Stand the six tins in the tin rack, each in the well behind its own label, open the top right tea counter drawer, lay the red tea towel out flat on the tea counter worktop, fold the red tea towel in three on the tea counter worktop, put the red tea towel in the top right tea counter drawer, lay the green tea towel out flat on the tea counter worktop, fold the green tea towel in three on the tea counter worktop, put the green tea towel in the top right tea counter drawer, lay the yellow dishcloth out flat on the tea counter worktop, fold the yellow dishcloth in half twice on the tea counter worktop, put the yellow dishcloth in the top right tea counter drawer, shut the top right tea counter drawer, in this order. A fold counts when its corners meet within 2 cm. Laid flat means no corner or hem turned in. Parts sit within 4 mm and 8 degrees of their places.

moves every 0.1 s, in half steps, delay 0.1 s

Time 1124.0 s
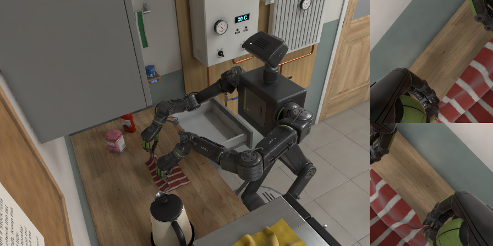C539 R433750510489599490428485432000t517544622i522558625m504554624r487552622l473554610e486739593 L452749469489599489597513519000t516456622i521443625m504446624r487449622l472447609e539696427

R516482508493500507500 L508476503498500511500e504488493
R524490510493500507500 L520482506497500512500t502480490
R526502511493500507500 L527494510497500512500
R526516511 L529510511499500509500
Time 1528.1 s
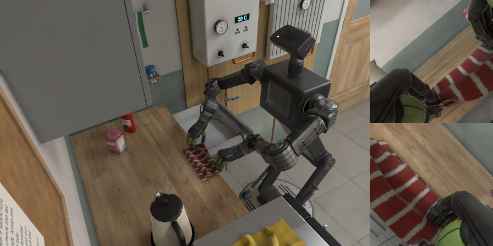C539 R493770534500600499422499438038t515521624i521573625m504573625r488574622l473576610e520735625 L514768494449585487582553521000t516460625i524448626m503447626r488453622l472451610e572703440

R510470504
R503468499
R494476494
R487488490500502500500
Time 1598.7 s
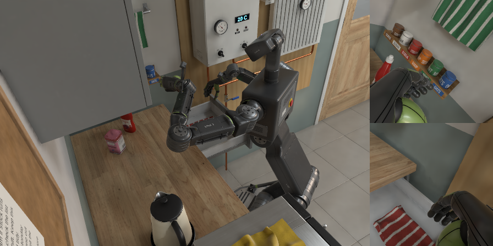C539 R515754623475593472425500566051t514514624i521580625m504580625r487580622l473583609e606752642 L465688579511534593599500488073t515497624i521409625m504409625r487409622l473407608e476686457

B500500504
B500500512
B500500521
B500500530
B500500539
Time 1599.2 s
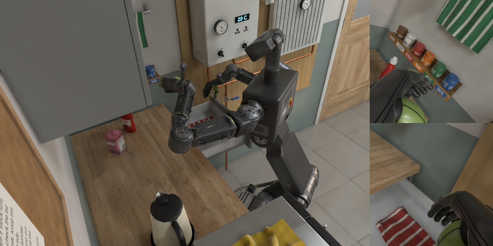C539 R511754620477593471422500562051t514514624i521580625m504580625r487580622l473583609e599752643 L463688574507534594600500493073t515497624i521409625m504409625r487409622l473407608e480686451

B500500548
B500500555
B500500562
B500500568
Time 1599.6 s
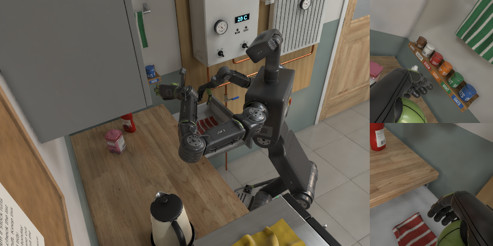C539 R499754608481593468413500550051t514514624i521580625m504580625r487580622l473583609e582752644 L459688555493534594600500508073t515497624i521409625m504409625r487409622l473407608e495686436

B500500572
B500500576
B500500580
B500500582
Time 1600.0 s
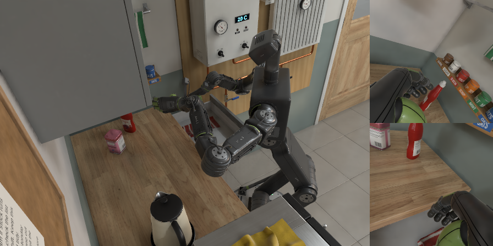C539 R485754587489593464405500530051t514514624i521580625m504580625r487580622l473583609e557752640 L457688527472534590596500529073t515497624i521409625m504409625r487409622l473407608e519686418

B500500582
B500500581
B500500580
B500500577
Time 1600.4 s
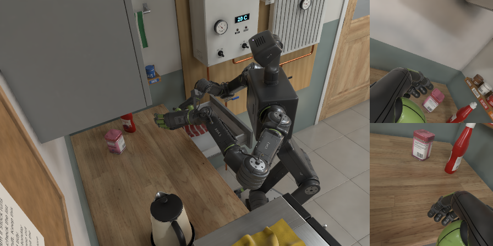C539 R475754561498593463400500506051t514514624i521580625m504580625r487580622l473583609e532752630 L462688496451534580586500552073t515497624i521409625m504409625r487409622l473407608e549686405

L503498502 B500500573
B500500568
B500500563
B500500556
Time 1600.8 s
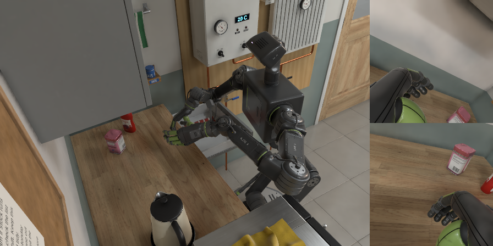C539 R471754537506593463401500484051t514514624i521580625m504580625r487580622l473583609e513752617 L473688470435534568572500569073t515497624i521409625m504409625r487409622l473407608e577686401

B500500548
B500500540
B500500531
B500500522
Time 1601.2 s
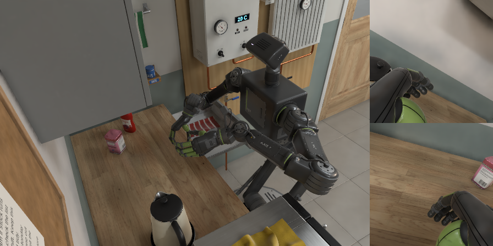C539 R472754521511593464404500471051t514514624i521580625m504580625r487580622l473583609e503752607 L483688456426534558562500578073t515497624i521409625m504409625r487409622l473407608e593686401

B500500513
hold
hold
hold
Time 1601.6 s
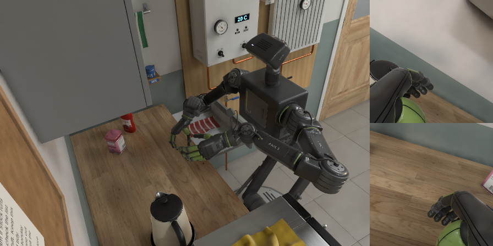C539 R472754517512593465405500467051t514514624i521580625m504580625r487580622l473583609e501752605 L486688452424534556560500580073t515497624i521409625m504409625r487409622l473407608e596686401

hold
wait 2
R499496502
R496492502500496504500
R493486503500494507500e499502497
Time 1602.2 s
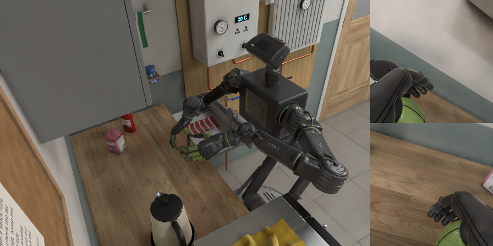C539 R472753518511593465406499466051t514514624i521580625m504580625r487580622l473583609e501751606 L486688452424534556560500580073t515497624i521409625m504409625r487409622l473407608e596686401

R490482505501490510500e501504494
R484478507502488515500e500502493
R479472508503486518500e499500494
R476466508503484521500e497500493
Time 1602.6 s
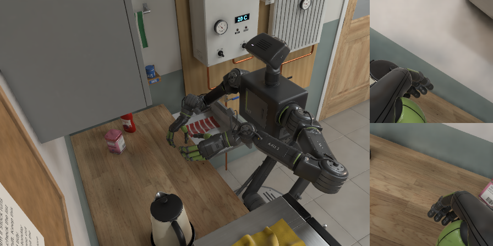C539 R468749519505594467410490458051t514514624i521580625m504580625r487580622l473583609e501752605 L486688452424534556560500580073t515497624i521409625m504409625r487409622l473407608e596686401

R471462513503482525500e499502494
R469458516504482528500e499502494
R466452521506480532500e498502492
R462448523507480538500e499502490
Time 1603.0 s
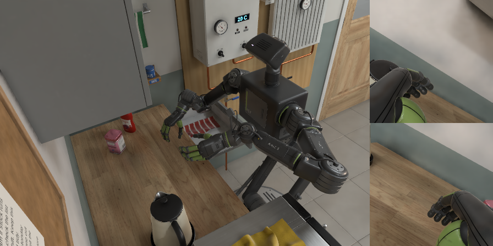C539 R460740522490595470420474445051t514514624i521580625m504580625r487580622l473583609e500752603 L486688453424534556560500580073t515497624i521409625m504409625r487409622l473407608e596686401

R459446528509480539500e499502490
R457444535511482542500e498502492
R456440541512484545500e498504492
R455438545514484549500e499504490
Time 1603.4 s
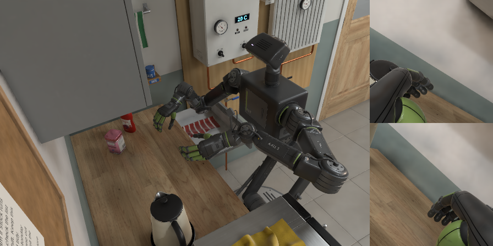C539 R449728529465590474440457433051t514514624i521580625m504580625r487580622l473583609e500753602 L486688452424534556560500580073t515497624i521409625m504409625r487409622l473407608e596686401

R454436551516486550500e499504490
R454436559519490552500e501504491
R455436564521494553500e502504489
R458434571523496554500e500504488
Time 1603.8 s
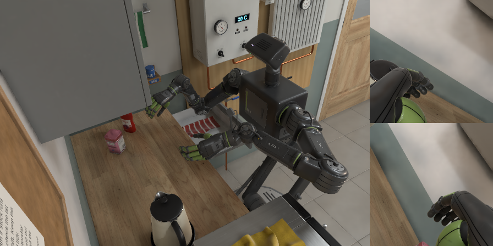C539 R438713541435574481464449422051t514514624i521580625m504580625r487580622l473583609e500753599 L486688453424534556560500580073t515497624i521409625m504409625r487409622l473407608e596686401

R461436577524500555500e499504490
R465438582527504555500e499504490
R469440587528508553500e500504488
R472442591529512551500e500504488
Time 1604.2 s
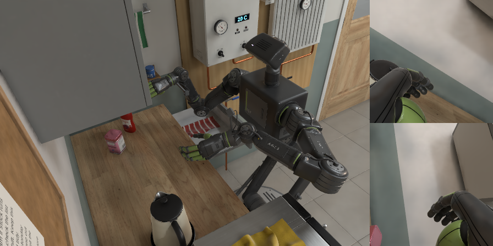C539 R429699559411545494483454413051t514514624i521580625m504580625r487580622l473583609e500754597 L486688453424534556560500580073t515497624i521409625m504409625r487409622l473407608e596686401

R478448592529514549500e502504489
R484452594531518545500e502504489
R488456594530520542500e502504489
R494460593529522540500e499504490
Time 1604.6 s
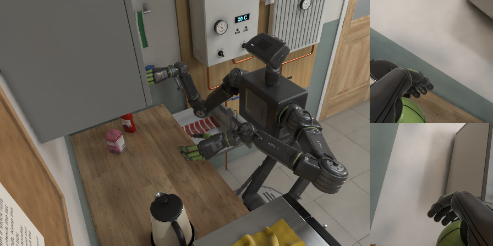C539 R424687580401512511485469406051t514514624i521580625m504580625r487580622l473583609e500755595 L486688453424534556560500580073t515497624i521409625m504409625r487409622l473407608e596686401

R499466592530524535500e501504491
R504472588528524531500e501504491
R507476582527524529500e502504489
R509482576525524525500e502504489
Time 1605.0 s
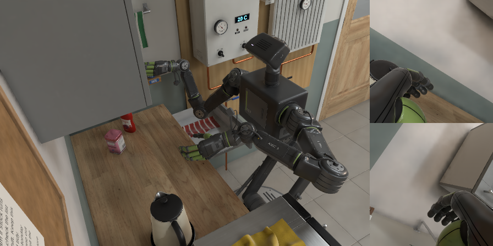C539 R424680599405484527475484404051t514514624i521580625m504580625r487580622l473583609e501756594 L486688453424534556560500580073t515497624i521409625m504409625r487409622l473407608e596686401

R510484570522524521500e503502492
R513486562520524517500e501502494
R513490555519520514500e500502493
R513492548516518512500e500502493
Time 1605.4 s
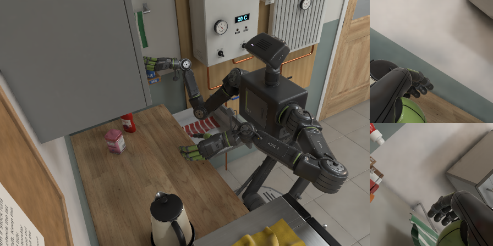C539 R427677613414466538461495408051t514514624i521580625m504580625r487580622l473583609e501756593 L486688453424534556560500580073t515497624i521409625m504409625r487409622l473407608e596686401

R513494539513516510500e500502496
R511496531510512506500e500502496
R508496521507508504500e499500497
R506496513e499500497
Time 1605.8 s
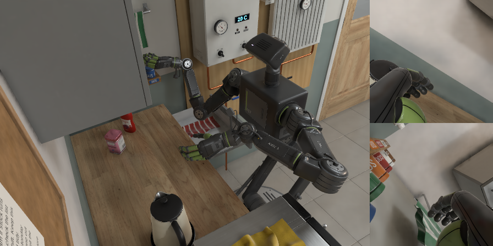C539 R429676620419459542454500411051t514514624i521580625m504580625r487580622l473583609e501757592 L486688453424534556560500580073t515497624i521409625m504409625r487409622l473407608e596686401

R504498505502502501500
hold
hold
Rt501490500i500509500m500509500r500509500l500509499
Rt501479500i500521500m500521500r500520500l499518495
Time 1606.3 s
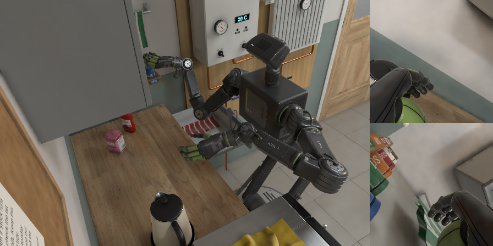C539 R429676621420458543452500412052t515514625i521580625m504581625r487581622l473583609e501756592 L486688453424534556560500580073t515497624i521409625m504409625r487409622l473407608e596686401

Rt500478499m500521499r500522500l499517494
Ri500511500
Rt500495499i500505500m500505500
hold
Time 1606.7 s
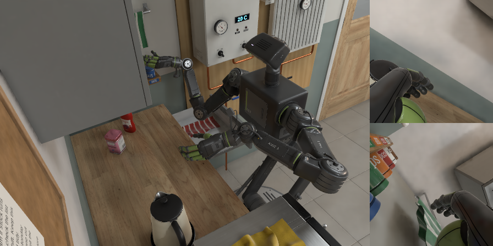C539 R429676621420458543452500412096t515490624i521602625m504603625r487604622l472602603e501756592 L486688453424534556560500580073t515497624i521409625m504409625r487409622l473407608e596686401

hold
hold
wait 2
R512488507t500507501i500493500m500491500r500491500l500495503
R520480513t500513501i500491500m500489500r500488500l501493504
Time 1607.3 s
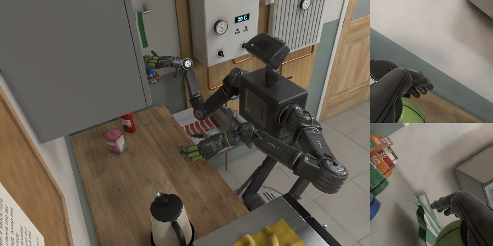C539 R429676621420458543453500412096t515490624i521601626m504603626r487604622l472602603e501756593 L486688453424534556560500580073t515497624i521409625m504409625r487409622l473407608e596686401

R522474514t500512500i500490499m500489499r500489500l501494503
R518474513t500510499i500491499m500489499r500488500l501491504
R513472510499500502500t500510500i500489500m500488500r500488500l500490503
R507472507t500513500i500488500m500488500r500488500l500490502
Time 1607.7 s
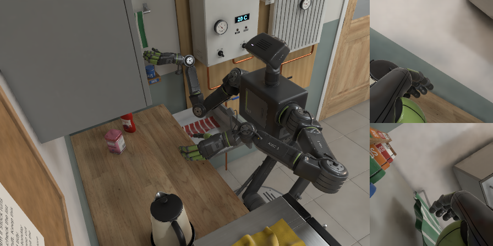C539 R433671624420458543452500412067t515506624i521587625m504588625r487587622l473592608e499753597 L486688453424534556560500580073t515497624i521409625m504409625r487409622l473407608e596686401

R504470505t500502500i500499500m500500501r500495500l500493500e480478509
R502468504t500507500i500498500m500499500r500496500l500493500
R502466504t500502500i500495500m500495500r500495500l500497500
R502468504t500504500i500495500m500495500l500495500
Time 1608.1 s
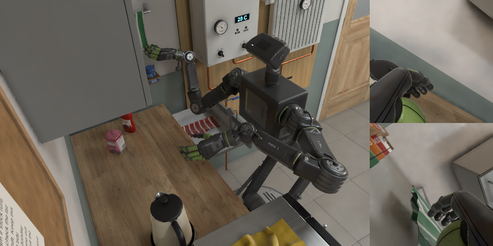C539 R433664625420458543452500412052t515515625i521580626m504582625r487578622l473581609e495748600 L485688453424534556560500580073t515497624i521409625m504409625r487409622l473407608e596686401

R502480504t500504500i500495500m500495500
Rt500506499m500499499
Rt501516497i500491499m500496499
Rt500504500i500497500m500498500
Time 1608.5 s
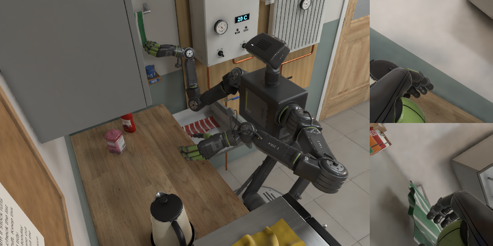C539 R433661626420458543452500412040t515521624i521574625m504576625r487575622l473577609e494747601 L486688453424534556560500580073t515497624i521409625m504409625r487409622l473407608e596686401

Rt499496501i500502500
hold
R503494502
R500488507
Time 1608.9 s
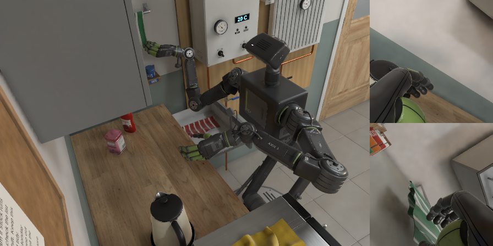C539 R433661625420458543452500412039t515520624i521574625m504574625r487575622l473577609e494746601 L486688453424534556560500580073t515497624i521409625m504409625r487409622l473407608e596686401

R497486508
R497490505
R496494500
R493496496
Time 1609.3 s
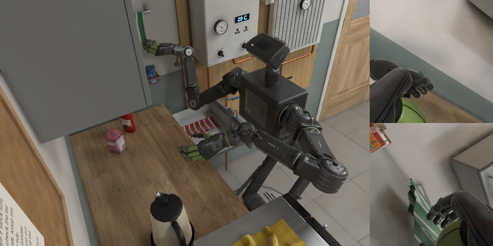C539 R432659627420458543452500412040t515520624i521574625m504574625r487575622l473577609e493745603 L486688453424534556560500580073t515497624i521409625m504409625r487409622l473407608e596686401

R492496495
R490496494
R491498492t500501500i500499500m500499500r500499500l499499500
R491498492
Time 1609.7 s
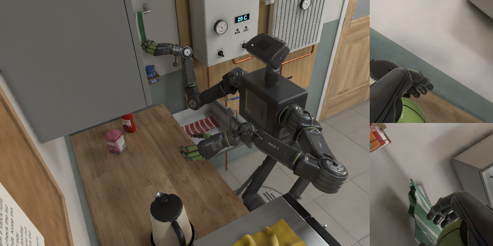C539 R429659625420458543452500412040t515520624i521574625m504574625r487575622l473577609e493745602 L486688453424534556560500580073t515497624i521409625m504409625r487409622l473407608e596686401

R490498494l500499500e493496489
R490496494
R493498496
hold
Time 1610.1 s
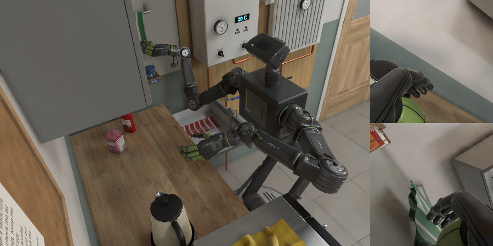C539 R426659624420458543452500412038t515521624i521573625m504573625r487574622l473576609e492744600 L485688453424534556560500580073t515497624i521409625m504409625r487409622l473407608e596686401

R503498499
hold
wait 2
R499498502
R496498502
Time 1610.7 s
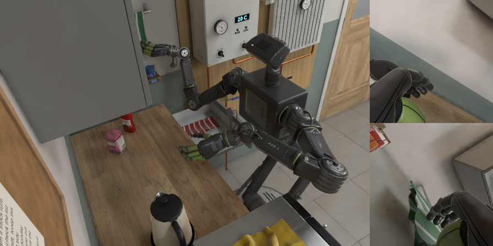C539 R426659624420458543452500412038t515521624i521573625m504573625r487574622l473576609e492744600 L486688453424534556560500580073t515497624i521409625m504409625r487409622l473407608e596686401

R493496503
R493496503t500503500i500497500m500497500r500497500l500497500
R500498504t501509499i500496500m500498500r500494500l500494500
R504498505t500504500i500496500m500496500l500496500
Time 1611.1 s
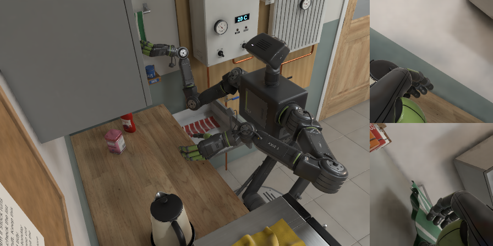C539 R424659625420458543452500412032t515524624i521571625m504571625r487571622l473573609e492744601 L485688453424534556560500580073t515497624i521409625m504409625r487409622l473407608e596686401

Rt500501500i500499500m500500501r500495500l500495500
R504498505t500508498i500495499m500497499r500496500l500496500
R506498506t502522493i500488497m500494498l500496500
R506498506t503532487i499482495m500490497r500498500
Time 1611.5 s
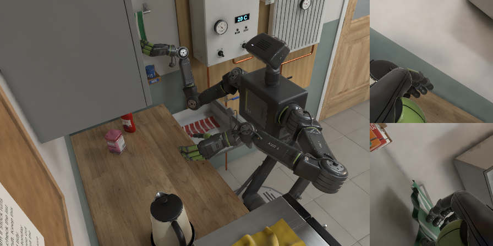C539 R425659626420458543452500412015t516535622i521564624m504567624r487565622l473567609e492744601 L486688453424534556560500580073t515497624i521409625m504409625r487409622l473407608e596686401

R507496504t503525489i499486495m500491498r500498500l500497500
R505496503t502515494i499490497m500493499r500496500l500496500
R505498503i500488496m500495499r500496500l500496500
R505498503t502513494i500486496m500495499r500496500l500496500
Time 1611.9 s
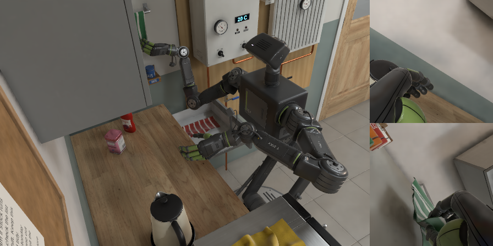C539 R425659627420457543452500412000t516549618i520560624m504560623r487561622l473563609e492743602 L486688453424534556560500580073t515497624i521409625m504409625r487409622l473407608e596686401

R507498504t502515493i500484495m500494498r500496500l500496500
R506498506i499484494r500496500
Rt502516492i499483494m501495499r500497500l500497500
Rt502517491m501495499r500497500l500497500
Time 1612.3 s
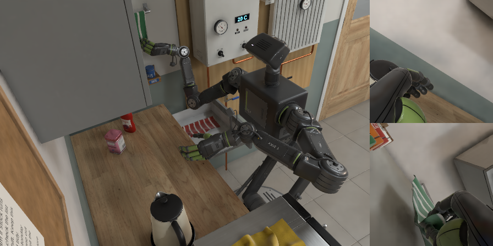C539 R426659628420457543452500412000t517549619i522559625m504557623r487557622l473559609e492743603 L486688453424534556560500580073t515497624i521409625m504409625r487409622l473407608e596686401

Ri498482493
Rt501518491i498481493m500494498r500498500l500498500
Rt502518490
Rt502519490m500493497r500498500l500498500
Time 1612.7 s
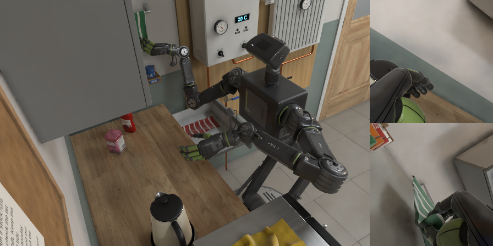C539 R426659628420458543452500412000t518549619i523559626m504555623r487554622l473556609e492743603 L486688453424534556560500580073t515497624i521409625m504409625r487409622l473407608e596686401

Ri497480492
Rt501520489r500498500l500498500
Rm501496498
hold
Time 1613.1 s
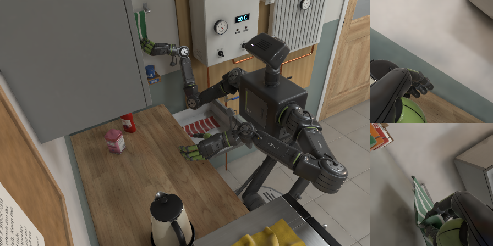C539 R426659628420458543452500412000t518550620i525558626m504553622r487552622l473554609e492743603 L486688453424534556560500580073t515497624i521409625m504409625r487409622l473407608e596686401

hold
hold
hold
hold
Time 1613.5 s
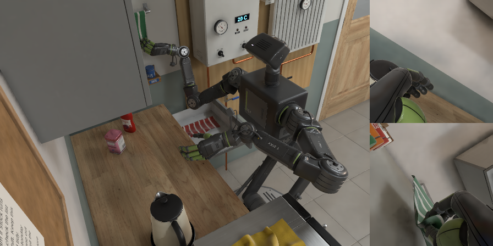C539 R426659628420458543452500412000t518550620i525558626m505553623r487552622l473554609e492743603 L486688453424534556560500580073t515497624i521409625m504409625r487409622l473407608e596686401

hold
hold
hold
R512486477498502496500
R519476455497502493500e485486486
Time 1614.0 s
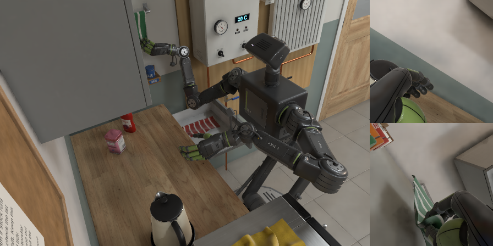C539 R426659626420459544452500412000t518550620i525558626m505553623r487552622l473554609e492743602 L485688453424534556560500580073t515497624i521409625m504409625r487409622l473407608e596686401

R522472446497502493500e482482484
R522474446497500493500e483482485
R521474447497500493500
R521474447496500495500
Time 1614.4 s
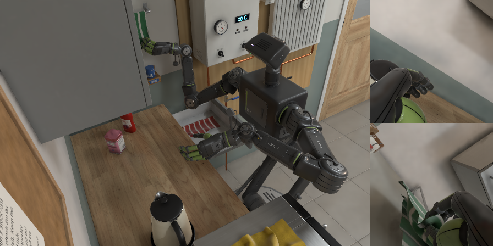C539 R430654614419464545451500413000t518550620i525558626m505553623r487552622l473554609e488739599 L486688453424534556560500580073t515497624i521409625m504409625r487409622l473407608e596686401

R518476448497500493500
R518476448495498492500e478472486
R518476448497496493500e477470481
R518476445497494493500
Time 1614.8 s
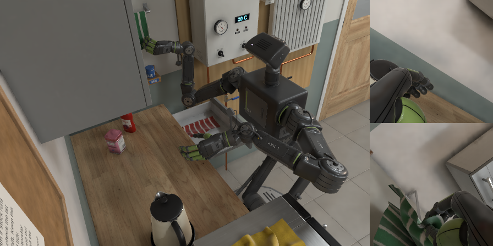C539 R433649603417469546452500412000t518550620i525558626m505553623r487552622l473554609e484733597 L486688453424534556560500580073t515497624i521409625m504409625r487409622l473407608e596686401

R518476445497496493500
R517476447497496493500
R517478447496496495500
R515478446496496495500e481464467
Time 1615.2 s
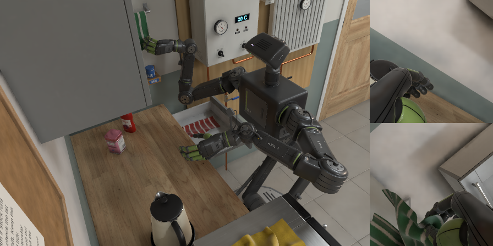C539 R436645591414475544454500411000t518550620i525558626m505553623r487552622l473554609e479726593 L486688453424534556560500580073t515497624i521409625m504409625r487409622l473407608e596686401

R513478445497496493500
R514480447497496493500
R510486469498496496500
Rt501520489
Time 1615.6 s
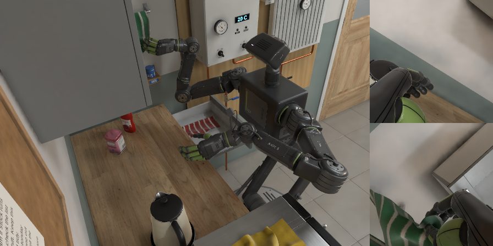C539 R438642581412479543456500410000t518550620i525558626m505553623r487552622l473554609e476719588 L486688452424534556560500580073t515497624i521409625m504409625r487409622l473407608e596686401

hold
hold
Rm500495498
Ri495480491r500499500
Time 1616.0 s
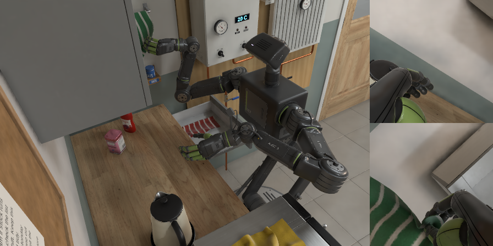C539 R438642581412479542457500410000t518550620i525558626m504553623r487552622l473554609e476719588 L486688453424534556560500580073t515497624i521409625m504409625r487409622l473407608e596686401

R503498499l500499500
Ri496479491
hold
hold
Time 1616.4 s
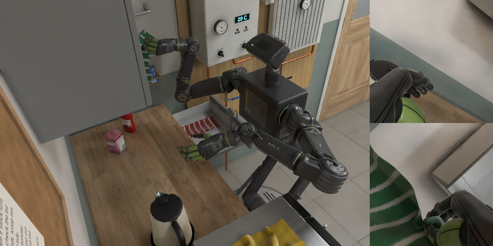C539 R438642581412479542457500410000t518550620i525558626m504552623r487551622l473553609e476719588 L486688453424534556560500580073t515497624i521409625m504409625r487409622l473407608e596686401

Rt501520488
hold
hold
hold
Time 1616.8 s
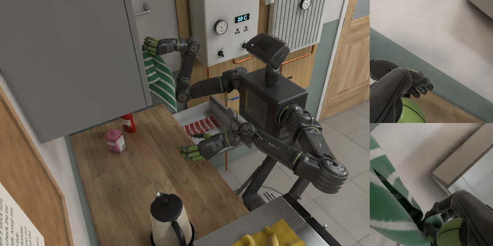C539 R438642581412479542457500410000t518550620i525558626m504551623r487551622l473553609e476719587 L486688453424534556560500580073t515497624i521409625m504409625r487409622l473407608e596686401

hold
hold
hold
hold
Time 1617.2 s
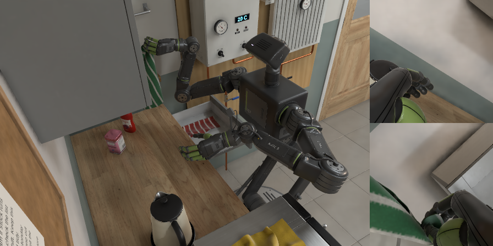C539 R438642581412479542457500410000t518550620i525558626m504551623r487551622l473553609e476719587 L486688453424534556560500580073t515497624i521409625m504409625r487409622l473407608e596686401

hold
hold
hold
hold
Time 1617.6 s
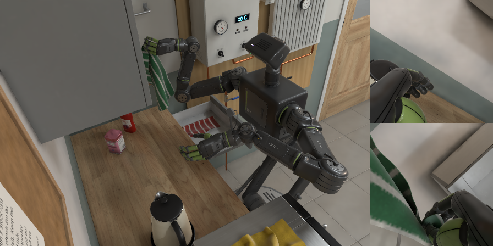C539 R438642581412479542457500410000t518550620i525558626m504551623r487551622l473553609e476719588 L486688453424534556560500580073t515497624i521409625m504409625r487409622l473407608e596686401

hold
hold
hold
hold
